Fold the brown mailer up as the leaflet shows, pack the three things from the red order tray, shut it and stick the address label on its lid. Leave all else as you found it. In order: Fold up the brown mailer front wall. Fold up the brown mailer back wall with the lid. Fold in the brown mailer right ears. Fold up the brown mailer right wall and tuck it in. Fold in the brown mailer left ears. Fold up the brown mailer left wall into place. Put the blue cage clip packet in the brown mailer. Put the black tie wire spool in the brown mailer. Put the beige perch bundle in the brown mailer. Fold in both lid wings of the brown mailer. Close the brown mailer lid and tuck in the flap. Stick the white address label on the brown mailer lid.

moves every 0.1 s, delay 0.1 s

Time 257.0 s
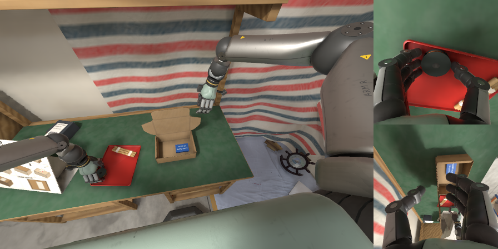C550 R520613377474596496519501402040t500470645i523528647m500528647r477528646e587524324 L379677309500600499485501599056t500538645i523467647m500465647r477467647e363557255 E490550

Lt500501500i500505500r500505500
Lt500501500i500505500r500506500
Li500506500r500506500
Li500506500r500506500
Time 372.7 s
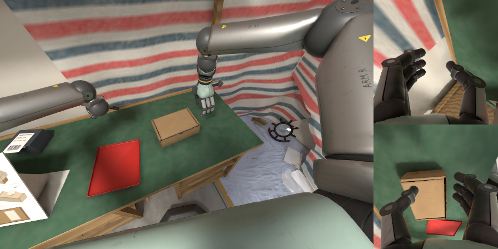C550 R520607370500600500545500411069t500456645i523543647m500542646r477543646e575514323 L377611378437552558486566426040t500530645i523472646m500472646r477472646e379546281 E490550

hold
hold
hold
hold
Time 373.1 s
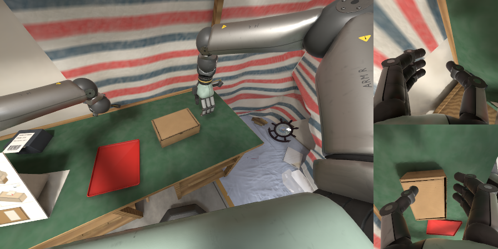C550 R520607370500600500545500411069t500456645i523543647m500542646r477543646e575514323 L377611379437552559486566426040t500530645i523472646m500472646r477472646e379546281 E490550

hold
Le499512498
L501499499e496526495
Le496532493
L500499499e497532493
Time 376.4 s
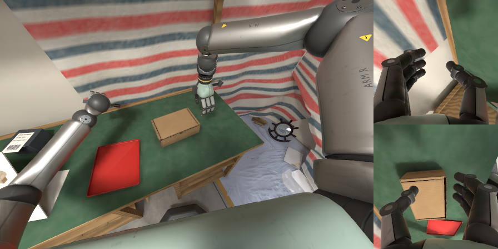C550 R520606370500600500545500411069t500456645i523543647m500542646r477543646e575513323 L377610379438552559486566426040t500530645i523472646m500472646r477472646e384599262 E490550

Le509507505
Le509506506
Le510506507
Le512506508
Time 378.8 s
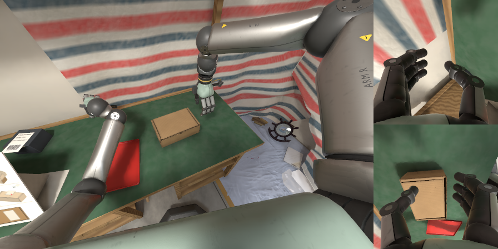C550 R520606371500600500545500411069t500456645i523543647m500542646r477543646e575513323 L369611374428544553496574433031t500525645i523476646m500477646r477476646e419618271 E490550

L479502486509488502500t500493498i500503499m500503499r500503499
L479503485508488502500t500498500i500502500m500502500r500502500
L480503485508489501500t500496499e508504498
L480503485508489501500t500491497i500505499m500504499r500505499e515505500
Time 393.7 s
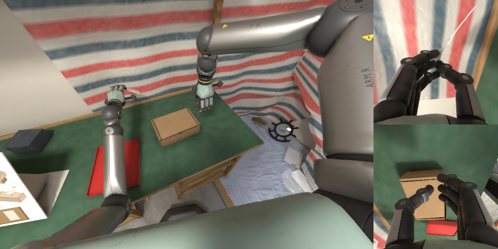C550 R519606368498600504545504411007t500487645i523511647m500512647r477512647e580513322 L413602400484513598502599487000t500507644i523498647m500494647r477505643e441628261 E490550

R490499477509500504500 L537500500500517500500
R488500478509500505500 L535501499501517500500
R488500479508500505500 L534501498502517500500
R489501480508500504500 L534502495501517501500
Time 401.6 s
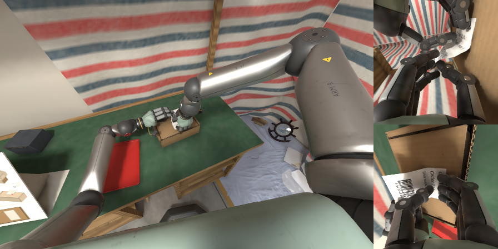C550 R492627360479589539541545420007t500487645i523512646m500511647r477512647e573527329 L479617369589502546488597519002t500511645i523497647m500492647r477503643e418623262 E490550

Rr500504501 Lt500508500i500489500m500491499r500485503
L500498499t500508500m500494500r500486503
Lt500507499
Lt500506500r500495501
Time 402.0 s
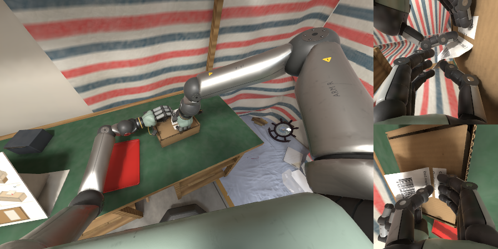C550 R492627360479589540541545420007t500487645i523512647m500512647r477512647e573527329 L479617369589502546488597519016t500518645i523487646m500485646r477489646e418623263 E490550

Ri500505501
Lm500501500
Lt500501500
Rm500504501r500503501 Lt500500501
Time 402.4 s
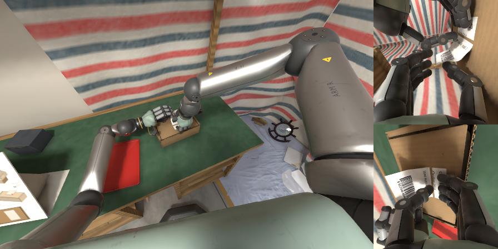C550 R492627360479590540541545420007t500487645i523512647m500512647r477512647e573527329 L479617369589502546488597519020t500522644i523485646m500485647r477486646e418623263 E490550

L501500499t500499500
hold
Lt500498500
Lt500498500
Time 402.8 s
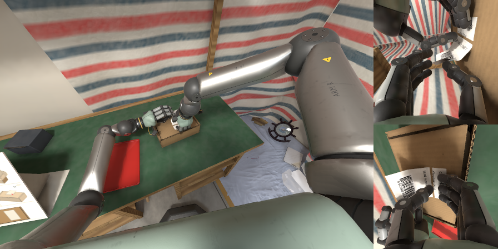C550 R492627360479590539541545420007t500487645i523512647m500512647r477512647e573527329 L479617369589502546488597519019t500522645i523485646m500485646r477486646e418623263 E490550

Lt500498500
Lt500498500
hold
L499499499
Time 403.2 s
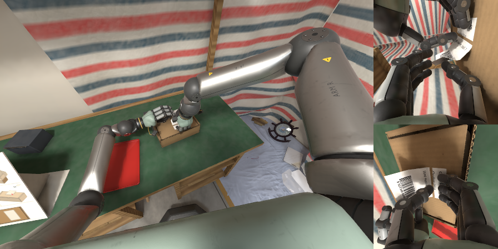C550 R492627360479590539541545420007t500487645i523512647m500512647r477512647e573527329 L479617369589502546488597519017t500520645i523485646m500485647r477486646e418623262 E490550

L495499498t500496498i500502499m500503499r500502499
Ri500504502 L492498496t500492498i500504499m500504499r500504499
L490498495t500491496i500505498m500505498r500505498
Rr500502501 L488498494499500500500t500491497i500505499m500505499r500505499
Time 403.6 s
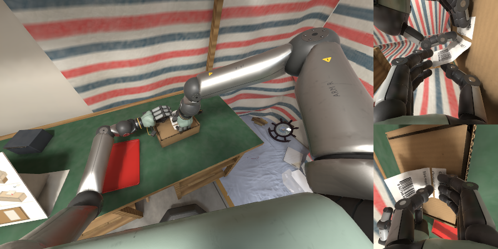C550 R492627360479590539541545420008t500487645i523512647m500512647r477513647e573527329 L477617368589502546488597519011t500516644i523488646m500488646r477488646e416623261 E490550

Rm500503501 L486496494498500500500i500503499m500503499
R502503499 L485495493497500500500i500502500m500502500
L482495491497500500500t500500501i500499501m500500501r500500501e485498494
R502503499500500499500i500503501m500501501 L480494490496500500500t500506503i500494502m500494502r500493502e478495492
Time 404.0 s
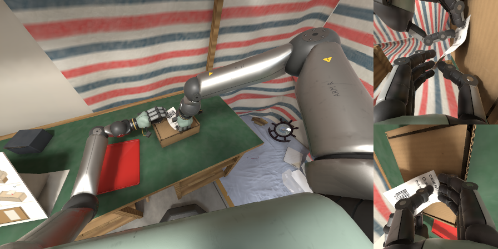C550 R492627360479590539541545420009t500487645i523513647m500513647r477510646e573527329 L471616365589503546488598516002t500511642i523491645m500491645r477492645e412622259 E490550

Rr500505502 L476491489495500499500t500507503
Ri500504501m500501501r500503501 L473489488495500499500t500507503e476491491
Rr500502500 L472489487494499500500t500505502e471489488
L473488487494497500500
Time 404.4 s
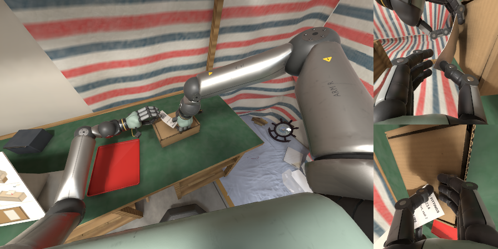C550 R492627360479590539541544420008t500487645i523512647m500512647r477512647e573527329 L460612361588506546489599508014t500518645i523486647m500486647r477485647e400619254 E490550

L476487486493494500500
Ri500504501r500501501 L477486486492491500500
L478485487492491500500t500499500
Rm500502500 L483488490494493500500
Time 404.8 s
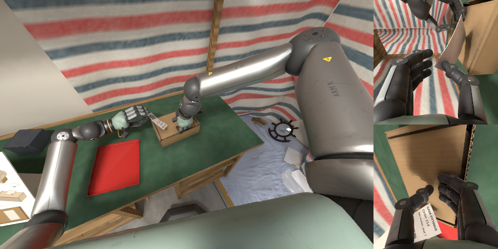C550 R493627360480590539541544420007t500487645i523512647m500512647r477512647e573527329 L449606355583512554489599496017t500520646i523486647m500485647r477485647e396619245 E490550

L492494495t500498499
hold
Lt500498499
Ri500503501m500501501
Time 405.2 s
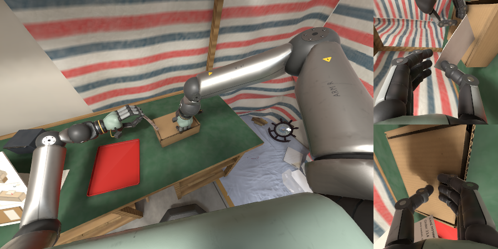C550 R493627360479590539541544420008t500487645i523512646m500512646r477512647e573527329 L445604353581514557489599492015t500518645i523486647m500485647r477485647e395619243 E490550

hold
Lt500499499
R502501500 L501499500
R502499500r500502500 L500500503501500500500t500499499
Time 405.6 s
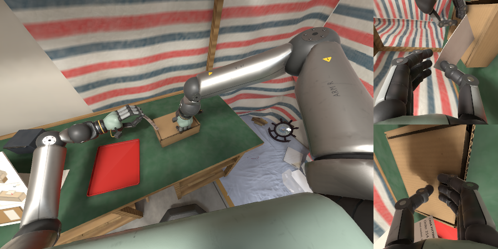C550 R493627360480590539541544420007t500487645i523512646m500512647r477512647e573527329 L445604353581514557489599492014t500517645i523486647m500485647r477485647e395619243 E490550

R502497500 L500502507502500500500t500499500
R502494499r500501500 L499503508503500500500
R501492498500500500500i500499500m500499500r500499500 L499505508504500500500
R501490498498500499500 L499506508504500500500
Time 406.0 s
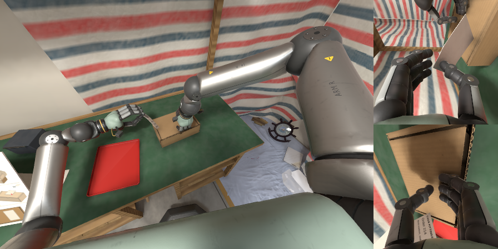C550 R493625360480590539541544420008t500487645i523515647m500513647r477513647e573525328 L444605356581512558489599495013t500516644i523486647m500485647r477485647e396618245 E490550

R502490497497500499500i500498499 L499507508504500500500
R503488495496500498500 L498507508504500501500t500501500
R505487492495500498500 L499507508504500501500
R506486490495500498500i500499500 L499508507504500500500
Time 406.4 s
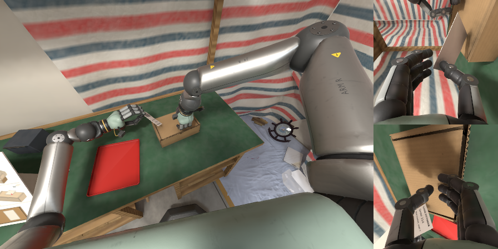C550 R494621358482592535542539418007t500487645i523513646m500512647r477512647e574522327 L444609360581509558488599501013t500516645i523486647m500485647r477485647e396618247 E490550

R507487489495500497500 L499509506504500500500t500501501
R506487489495500497500 L498508505504500500500
R505487489495500497500 L498509505504500500500
R506488489495500497500 L499508504504500500500
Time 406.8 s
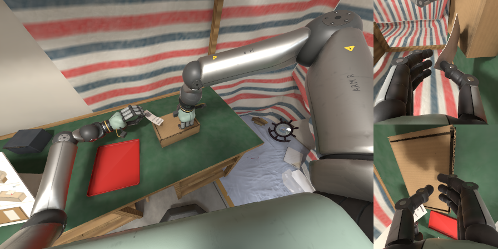C550 R496615354485595528544531416007t500487645i523512647m500512647r477512647e575518325 L443613363581505558489599507014t500517645i523486647m500485647r477485647e397618249 E490550

R505489489495500498500e499491496 L500507503503500501500
R506489489495500498500 L500506503502500501500
R506490490495500497500 L500505502502500501500
R504494494496500498500 Lt500499499
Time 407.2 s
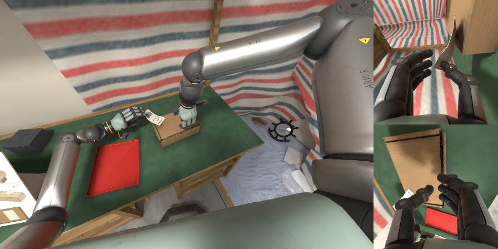C550 R499611349489597521545523414007t500487645i523512647m500512647r477512647e575514324 L442616365581503558488599511014t500517646i523486647m500485647r477485647e397618250 E490550

hold
hold
R501499499
hold
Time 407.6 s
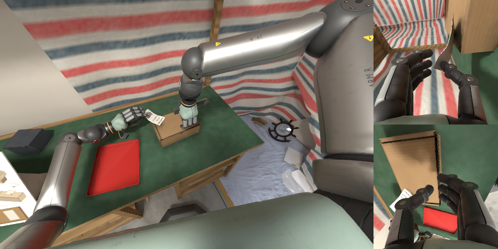C550 R499610348490598518545520413007t500487645i523512647m500512647r477512647e575514324 L442616365581503558488599512013t500516645i523486647m500485647r477485647e397618250 E490550

hold
Lt500501500i500503500m500504500r500504500
Li500505500m500505500r500506500
Li500505500m500506500
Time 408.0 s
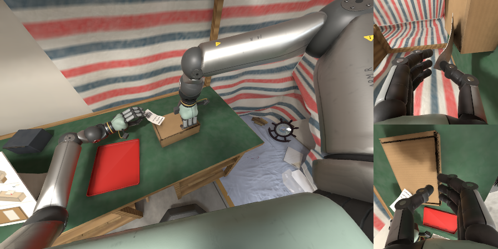C550 R499610348490598518545520413007t500487645i523512647m500512647r477512647e575514324 L442616365581503558488599512011t500517645i523488647m500488647r477488647e397618250 E490550

Li500505500m500506500r500506500
Li500505500m500506500r500506500
Li500505500
Lt500498499i500501499m500501499r500501499
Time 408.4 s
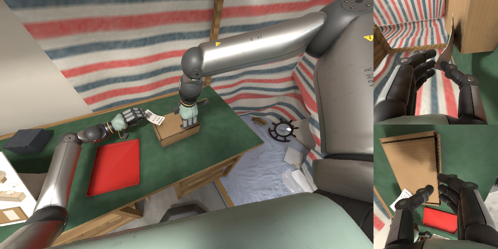C550 R499610348490598518545520413007t500487645i523512647m500512647r477512647e575514324 L442616365581503558488599512005t500517645i523493647m500494647r477494647e397618250 E490550

Lt500495498i500501498m500501498r500501498
Li500500499
Lt500495499i500501500m500502500r500501500
Lm500501500r500501500
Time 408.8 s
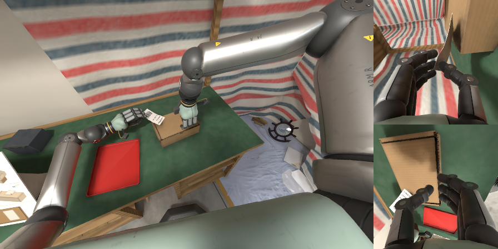C550 R499610348490598518545520413007t500487645i523512647m500512647r477512647e575514324 L442616365581503558488599512001t500513643i523494645m500495645r477495645e397618250 E490550

hold
Lt500497499i500502499m500502499r500502499
Lt500497499m500503499
Lt500496499i500502499r500502499
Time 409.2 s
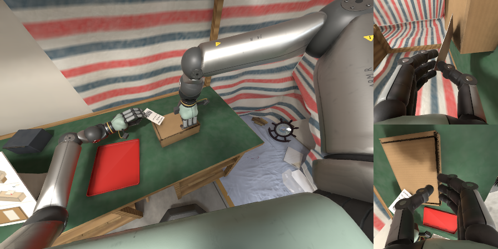C550 R499610348490598518545520413007t500487645i523512647m500512647r477512647e575514324 L442616365581503558488599512000t500511643i523496645m500496646r477497645e397618250 E490550

Lt500496499m500504499r500502500
Lt500495498i500502499
Lt500494498i500503500m500506498r500503500
Lt500493497i500504499r500503499
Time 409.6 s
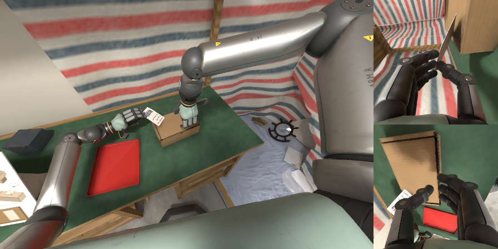C550 R499610348490598518545520413007t500487645i523512647m500512647r477512647e575514324 L442616365581503558488599512000t500510643i523497645m500496646r477498645e397618250 E490550

Lt500492497m500507497r500503499
Li500503499m500508497
Lm500509496
Lt500492496
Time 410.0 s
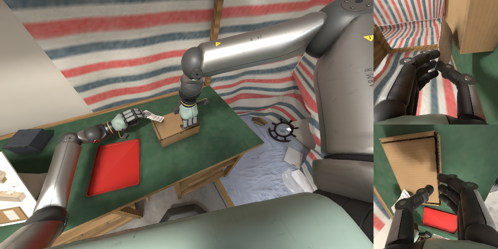C550 R499610348490598518545520413007t500487645i523512647m500512647r477512647e575514324 L442616365581503558488599512000t500509643i523499645m500496646r477501644e397618250 E490550

hold
hold
R499499501499500500500t500496500i500503500m500503500r500503500 L500495500t500492497m500510496
R497498503498500499500t500493500i500507500m500507500r500506500 L499492501
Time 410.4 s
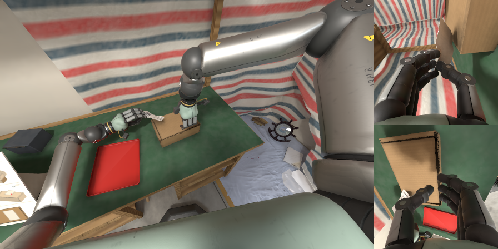C550 R499610349490598518545520413008t500486645i523512647m500512647r477513647e574514324 L442616365581503558488599512000t500509643i523499645m500496646r477501644e397618250 E490550

R496498504497500498500t500490500i500510500m500510500r500510500 L499490503
R496499504t500489500i500511500m500511500r500511500 L498491504r500502499
R496499504498500499500t500488500i500512500m500512500r500512500 L498491505500500501500
R496499504497500499500t500487500i500512500m500512500r500512500 L498492506500499501500
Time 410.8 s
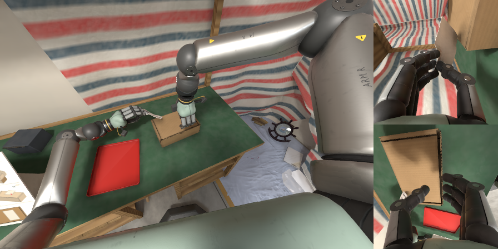C550 R497609350493599514545516412031t500475645i523524647m500524647r477524647e571514324 L441612367581504558487598512000t500509643i523499645m500496647r477502644e396616252 E490550

R496498505497500499500t500487500i500512500m500512500r500512500 L497492508
R496498505498500499500t500487500i500512500m500512500r500512500 L495492511500499500500
R496499505498500499500t500487500i500512500m500512499r500512500 L494493513
R495500505498500499500t500487500i500512500m500512499r500512500 L494492515500499501500
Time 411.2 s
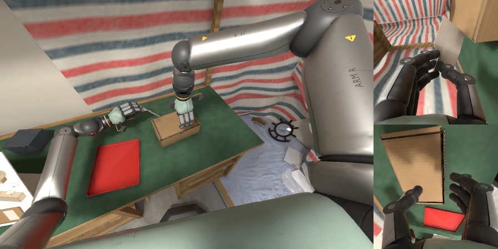C550 R495609353494599510546511412060t500461645i523538647m500538647r477538647e566514325 L439610372580504559487598511000t500509643i523499645m500496647r477502644e395613256 E490550

R496500506498500499500t500487500i500512500m500512500r500512500 L494492516
R496500505498500499500t500488500i500512500m500512500r500512500 L493493517
R496501505t500488500i500512500m500512500r500512500 L492493519500499500500
R496501506499500499500t500488500i500512500m500511500r500511500 L492494518
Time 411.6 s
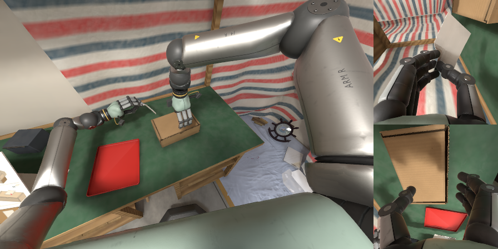C550 R493610355496600507546508411088t500447645i523553647m500553647r477553647e562515325 L435607380580504560486598511000t500509643i523499645m500496647r477502644e394608264 E490550

R496501506498500499500t500487500i500511500m500511500r500511500 L495496512499499501500m500511495
R496500505498500499500t500488500i500511500m500511500r500511500
R496500505498500499500t500487499i500511499m500512499r500512499
R496500505t500487499i500510500m500510500r500510499
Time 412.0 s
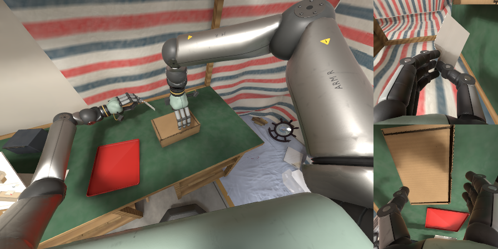C550 R490610358498600504546504411116t500433645i523567647m500567647r477567647e557516326 L434606383579506561485598510000t500509643i523499645m500496647r477502644e394605267 E490550

R496501505499500499500i500511497m500511497r500511497
R497502505498500499500t500489496i500511496m500511496r500511496
R497502505498500499500t500487493i500511494m500511494r500512494
R497502504t500486491i500512492m500512492r500512492
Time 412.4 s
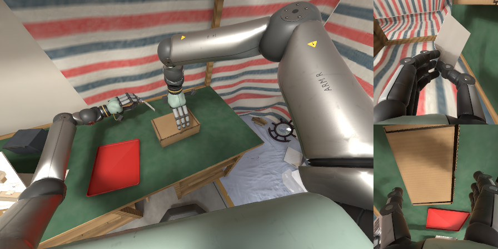C550 R488611361499600501546501411126t500420642i523580643m500580643r477580643e552517326 L434606383579506561485598510000t500509643i523499645m500496647r477502644e394606267 E490550

R497502503499500500500t500486490i500512491m500512491r500512491
R498502503499500500500t500487490i500513492m500513492r500512492
R498504503t500487489i500513492m500513492r500513492
R498505503t500489490i500511493m500511493r500511493
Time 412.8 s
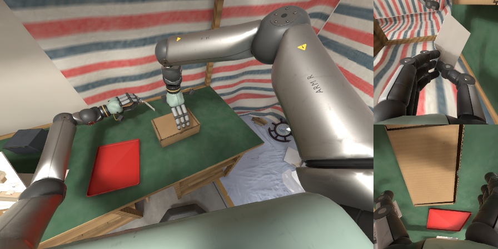C550 R487613362500600500546500411126t500405632i523595633m500595633r477595633e549519326 L434606383579506561485598510000t500509643i523499645m500496647r477502644e394606267 E490550

R498506503i500507495r500507495
R499507503
R499508502
R499509502
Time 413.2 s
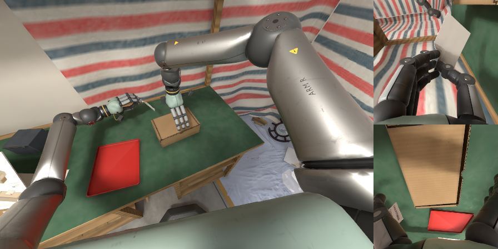C550 R486616364500600500546500411126t500398625i523602629m500602629r477601630e547521327 L434606383579506561485598510000t500509643i523499645m500496647r477502644e394606267 E490550

R499509503
R499508503
R499505501 Li500502500m500512494
hold
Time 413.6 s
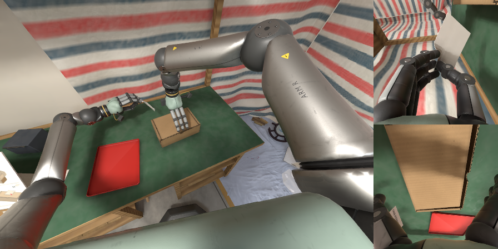C550 R485620365500600500546500411126t500398625i523602629m500602629r477601630e545524327 L434606383579506561485598510000t500509643i523499645m500496647r477502644e394606267 E490550

hold
hold
hold
R502499499
R502498499
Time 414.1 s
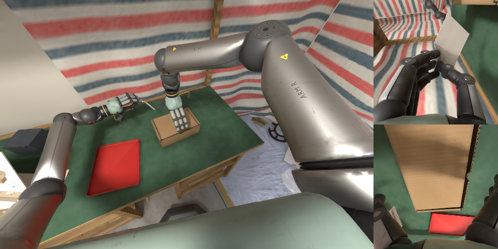C550 R485620365500600500546500411126t500398625i523602629m500602629r477601630e545524327 L434606383579506561485598510000t500509643i523499646m500496647r477502644e394606267 E490550

R502498499
hold
hold
R501505498t500501501i500498501m500498501r500498501
R502511498t500500501i500499500m500499500r500499500
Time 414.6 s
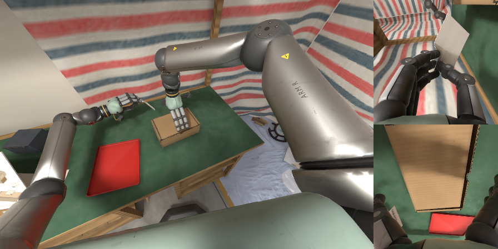C550 R485619365500600500546500411126t500398625i523602629m500602629r477601630e546524327 L434606383579506561485598510000t500509643i523499646m500496647r477502644e394606267 E490550

R502514498t500505504i500497502m500497502r500497502
R501513499t500501501
R501513499i500499501
R501513499t500506505i500495503m500495503r500496503
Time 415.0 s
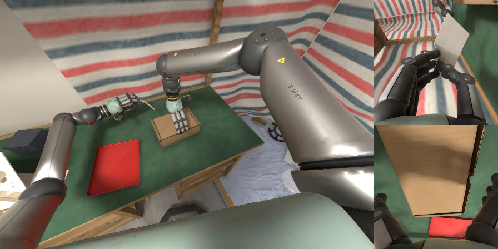C550 R485626365500600500546500411126t500400627i523598631m500598631r477597632e545527328 L434606383579506561485598510000t500509643i523499646m500496647r477502644e394606267 E490550

R501513499t500500501i500499500m500499500r500500499
R501512499t500502502i500499501m500499501r500499501
R501512499t500499500i500502499m500502499r500502499
R501512499r500502499
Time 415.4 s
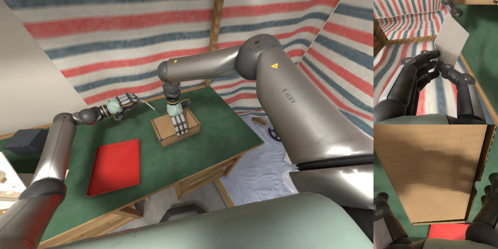C550 R485631365500600500546500411126t500402629i523597632m500596632r477596633e545531329 L434606383579506561485598510000t500509643i523499646m500496647r477502644e394606267 E490550

R501507499i500501499
R501501499
hold
hold
Rt500505503i500498501m500499500r500499500
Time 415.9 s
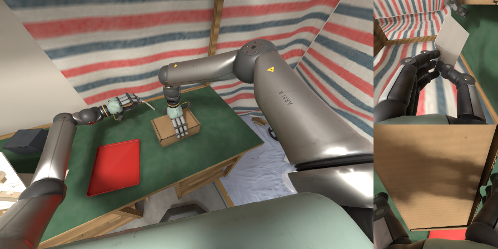C550 R485634365500600500546500411126t500401629i523597632m500597632r477598632e545532329 L434606383579506561485598510000t500509643i523499646m500496647r477502644e394606267 E490550

Rt500508506i500494503m500495503r500495503
Rt500511508i500491505m500491505r500491505
Rt500511508i500490507m500489507r500489507
Rt500511508i500495504m500489508r500489508 Li500503499m500513494r500500501
Rt500498499i500501500m500489508r500502499
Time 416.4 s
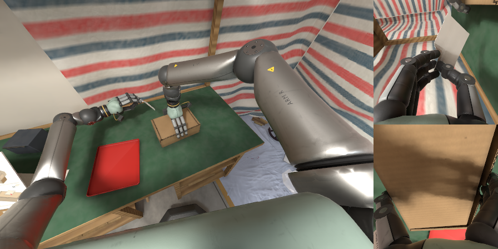C550 R485634365500600500546500411126t500410635i523590636m500588638r477590636e545532329 L434606383579506561485598510000t500509643i523499646m500496647r477502644e394606267 E490550

Rt500501501i500499500m500502499r500500499
Rt500505503i500498501m500502498r500498500
Rt500511506i500495503m500500499r500494503
Ri500496502m500497501
